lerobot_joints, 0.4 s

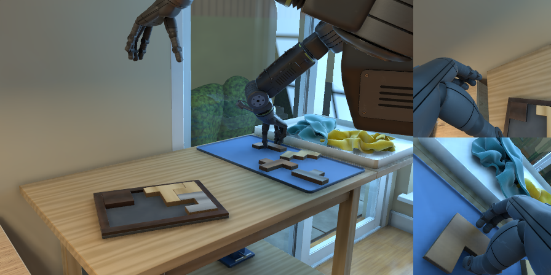R joints 86 60 -131 72 71 -71 138, 440 -561 830, 0 0 -100, -39 -92 0, 42, tips 12 12 104, 20 66 105, 5 67 105, -8 34 55, -18 33 50. L joints 113 17 -99 103 74 -81 88, 513 -25 1144, 0 0 -100, -100 0 0, 81, tips 13 10 103, 18 -89 104, 3 -90 105, -11 -90 102, -24 -88 86. Torso joints 770. Base. Camera 44 646 1204, 45 -85 -27, -88 -47 1
{"right_j1.pos": 86.2, "right_j2.pos": 59.9, "right_j3.pos": -131.0, "right_j4.pos": 71.8, "right_j5.pos": 71.2, "right_j6.pos": -71.4, "right_j7.pos": 137.7, "right_grip.pos": 53, "right_thumb_x.pos": 12.4, "right_thumb_y.pos": 11.5, "right_thumb_z.pos": 104.5, "right_index_x.pos": 19.8, "right_index_y.pos": 66.4, "right_index_z.pos": 105.2, "right_middle_x.pos": 5.4, "right_middle_y.pos": 66.8, "right_middle_z.pos": 105.5, "right_ring_x.pos": -8.5, "right_ring_y.pos": 33.9, "right_ring_z.pos": 55.4, "right_little_x.pos": -17.8, "right_little_y.pos": 33.0, "right_little_z.pos": 50.1, "left_j1.pos": 113.0, "left_j2.pos": 17.3, "left_j3.pos": -98.8, "left_j4.pos": 102.9, "left_j5.pos": 73.8, "left_j6.pos": -80.7, "left_j7.pos": 88.0, "left_grip.pos": 100, "left_thumb_x.pos": 12.6, "left_thumb_y.pos": 10.3, "left_thumb_z.pos": 103.3, "left_index_x.pos": 17.7, "left_index_y.pos": -89.0, "left_index_z.pos": 104.3, "left_middle_x.pos": 3.3, "left_middle_y.pos": -89.5, "left_middle_z.pos": 105.3, "left_ring_x.pos": -10.5, "left_ring_y.pos": -90.1, "left_ring_z.pos": 102.1, "left_little_x.pos": -23.7, "left_little_y.pos": -87.9, "left_little_z.pos": 85.7, "t1.pos": 769.7, "forward.pos": 0.0, "left.pos": 0.0, "turn_left.pos": 0.0}

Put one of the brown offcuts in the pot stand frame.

{"right_j1.pos": 85.8, "right_j2.pos": 59.7, "right_j3.pos": -130.9, "right_j4.pos": 71.5, "right_j5.pos": 71.2, "right_j6.pos": -71.1, "right_j7.pos": 137.7, "right_grip.pos": 36, "right_thumb_x.pos": 12.4, "right_thumb_y.pos": 18.2, "right_thumb_z.pos": 104.5, "right_index_x.pos": 19.9, "right_index_y.pos": 59.8, "right_index_z.pos": 105.2, "right_middle_x.pos": 5.4, "right_middle_y.pos": 58.7, "right_middle_z.pos": 105.6, "right_ring_x.pos": -8.5, "right_ring_y.pos": 33.8, "right_ring_z.pos": 55.0, "right_little_x.pos": -17.8, "right_little_y.pos": 32.0, "right_little_z.pos": 50.1, "left_j1.pos": 113.0, "left_j2.pos": 17.3, "left_j3.pos": -98.8, "left_j4.pos": 102.9, "left_j5.pos": 73.8, "left_j6.pos": -80.7, "left_j7.pos": 88.0, "left_grip.pos": 100, "left_thumb_x.pos": 12.6, "left_thumb_y.pos": 10.3, "left_thumb_z.pos": 103.3, "left_index_x.pos": 17.7, "left_index_y.pos": -89.0, "left_index_z.pos": 104.3, "left_middle_x.pos": 3.3, "left_middle_y.pos": -89.5, "left_middle_z.pos": 105.3, "left_ring_x.pos": -10.5, "left_ring_y.pos": -90.1, "left_ring_z.pos": 102.1, "left_little_x.pos": -23.7, "left_little_y.pos": -87.9, "left_little_z.pos": 85.7, "t1.pos": 769.7, "forward.pos": 0.1, "left.pos": -0.2, "turn_left.pos": 0.0}
